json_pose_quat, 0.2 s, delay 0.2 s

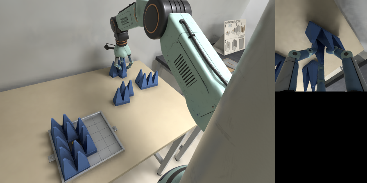R 659 4 72, 7 -16 -99, 40 -90 17, 30, tips 0 -23 146, 20 12 147, -20 12 146. Base. Camera -44 269 538, 66 -37 -65, -38 -92 13
{"arm": {"position": [0.659, 0.004, 0.072], "rotation": [0.084, 0.974, 0.209, 0.019], "gripper": 0.030, "thumb": [0.000, -0.023, 0.146], "index": [0.020, 0.012, 0.147], "middle": [-0.020, 0.012, 0.146]}, "base": [0.000, 0.000, 0.000]}

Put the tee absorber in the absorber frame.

{"arm": {"position": [0.659, 0.004, 0.069], "gripper": 0.023, "thumb": [0.000, -0.019, 0.146], "index": [0.016, 0.009, 0.147], "middle": [-0.017, 0.010, 0.146]}}
